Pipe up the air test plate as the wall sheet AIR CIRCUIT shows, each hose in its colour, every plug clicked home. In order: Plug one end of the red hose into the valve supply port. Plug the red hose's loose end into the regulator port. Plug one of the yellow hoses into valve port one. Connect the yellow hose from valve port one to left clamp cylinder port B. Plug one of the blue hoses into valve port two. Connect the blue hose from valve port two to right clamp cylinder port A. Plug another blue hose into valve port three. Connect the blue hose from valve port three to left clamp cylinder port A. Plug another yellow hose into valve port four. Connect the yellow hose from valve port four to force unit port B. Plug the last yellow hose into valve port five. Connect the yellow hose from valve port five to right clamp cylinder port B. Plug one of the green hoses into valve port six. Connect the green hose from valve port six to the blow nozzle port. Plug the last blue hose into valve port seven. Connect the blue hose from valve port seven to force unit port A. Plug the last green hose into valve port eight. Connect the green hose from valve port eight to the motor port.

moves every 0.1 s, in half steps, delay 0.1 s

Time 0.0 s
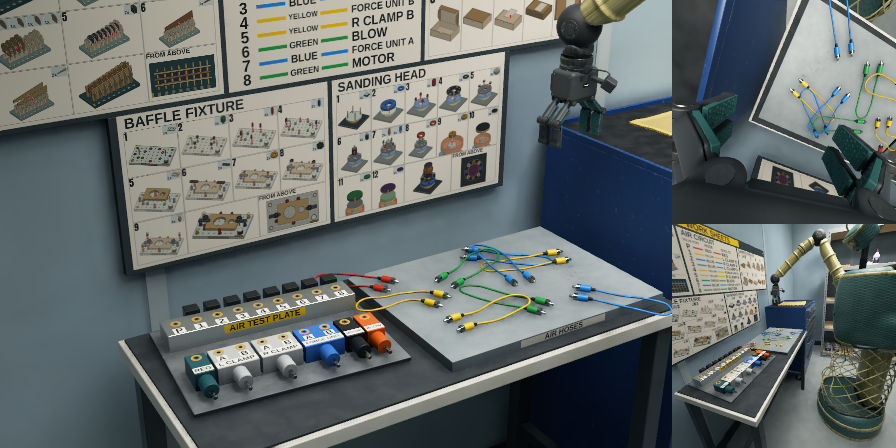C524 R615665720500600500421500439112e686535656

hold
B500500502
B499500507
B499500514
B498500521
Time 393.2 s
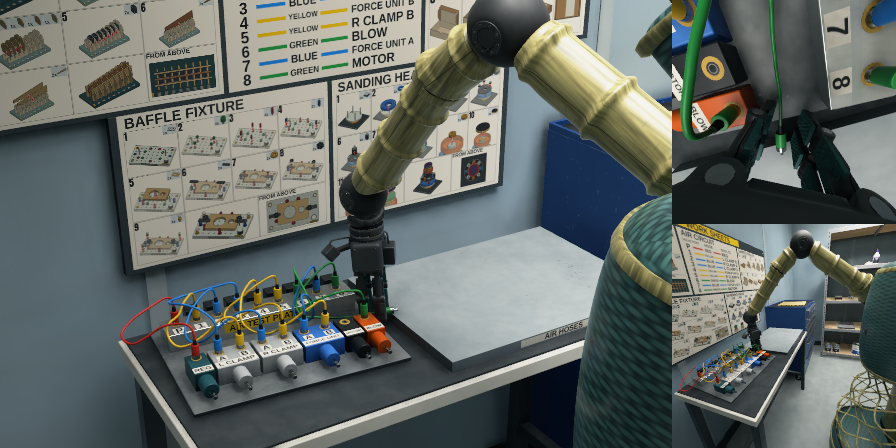C524 R512724654508600500513499599031e557578589

hold
hold
hold
hold
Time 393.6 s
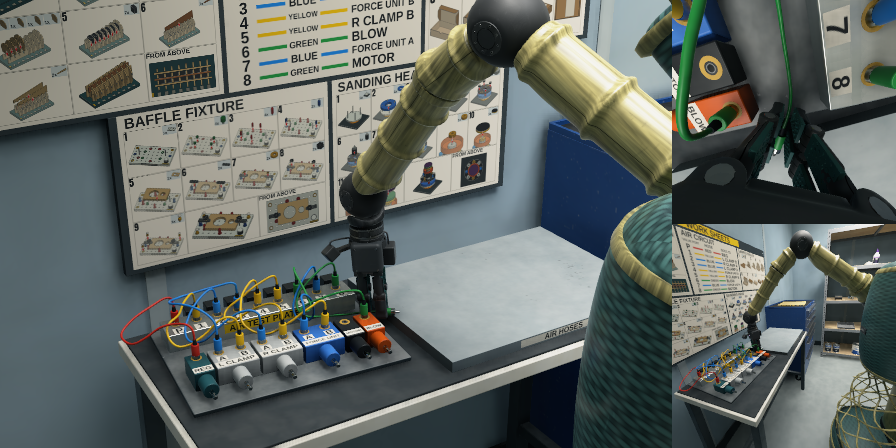C524 R512724654508600499513500599012e558578590

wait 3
R500498500
R499490499
R500478500500502503500e514482500
R500466497501502504500e518474496
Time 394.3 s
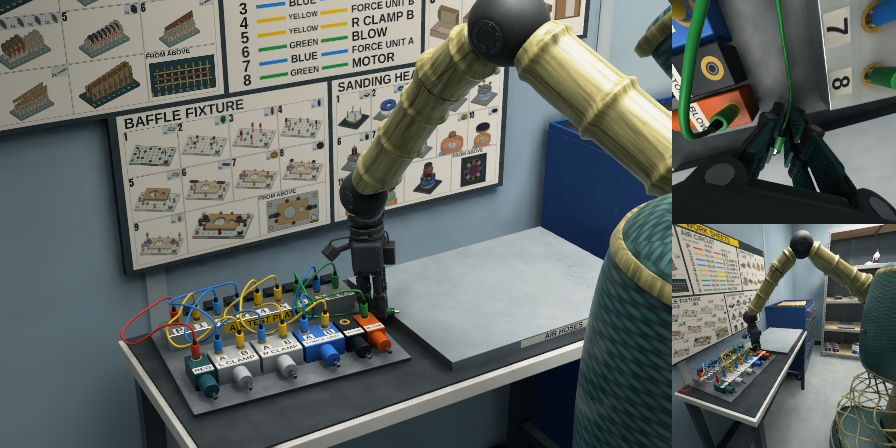C524 R512723654507600499514500599012e559577590

R500460497501506507500e521468493
R499458496501510510500e527462491
R499454493503514514500e533458491
R499456493505518517500e538454491
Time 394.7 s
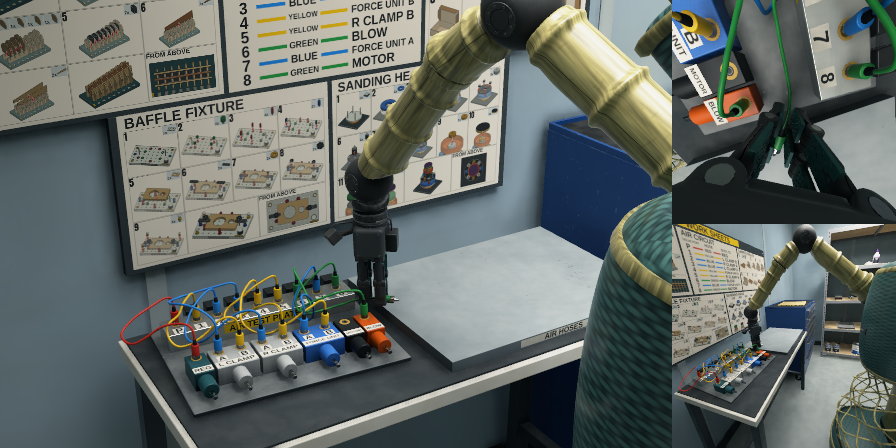C524 R512714653500600500519500598012e565569588

R497460491507522521500e543454492
R497464489507524524500
R497466489508524526500
R499464490511524526500
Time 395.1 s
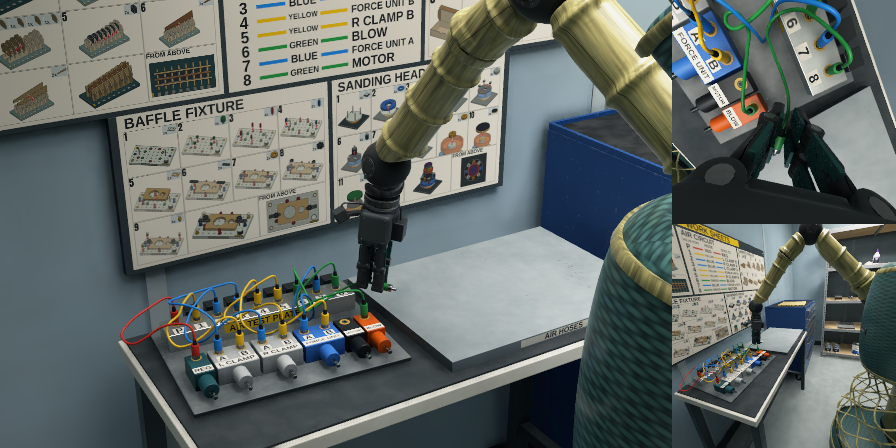C524 R511706651484599507535499593012e574559586

R497468489511524526500
R497470486512522524500
R497474483514520526500
R498478480516516526500
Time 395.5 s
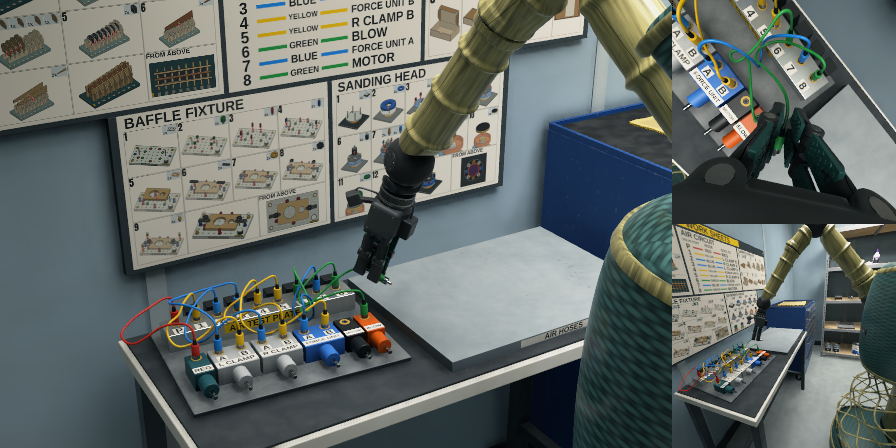C524 R511699648468593519551500586012e583551584

R500480477519514529500
R502484473519512529500
R499488470521510527500
R499490467521510527500e553510552
